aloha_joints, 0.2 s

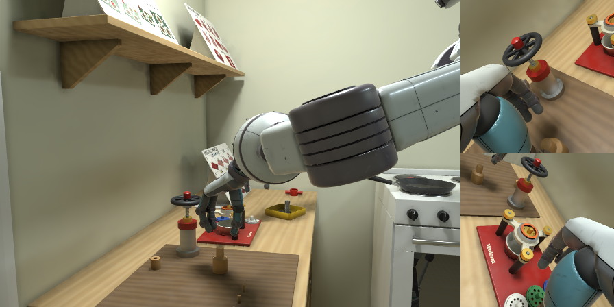R joints 90 61 -87 96 95 -45 -23, 717 -279 159, 0 0 -100, 61 79 0, 45, tips 21 13 153, 22 103 155, 9 54 92. L joints 84 53 -86 114 41 -60 59, 677 159 134, 0 -1 -100, -97 23 0, 56, tips 22 -21 153, 34 -98 155, 9 -97 154. Torso joints 525. Base. Camera 282 1089 457, 37 -92 -12, -93 -37 -1
[1.467, 0.932, -1.499, 1.992, 0.723, -1.047, 1.023, 0.47, 0.022, -0.021, 0.153, 0.034, -0.098, 0.155, 0.009, -0.097, 0.154, 1.568, 1.060, -1.513, 1.680, 1.658, -0.785, -0.409, 0.38, 0.021, 0.013, 0.153, 0.022, 0.103, 0.155, 0.009, 0.054, 0.092, 0.525, 0.000, 0.000, 0.000]

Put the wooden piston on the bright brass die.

[1.456, 0.936, -1.514, 1.976, 0.699, -1.035, 1.037, 0.42, 0.022, -0.023, 0.153, 0.034, -0.093, 0.155, 0.009, -0.092, 0.154, 1.564, 1.059, -1.514, 1.676, 1.660, -0.784, -0.412, 0.38, 0.021, 0.013, 0.153, 0.022, 0.103, 0.155, 0.009, 0.054, 0.093, 0.526, 0.000, 0.000, 0.000]
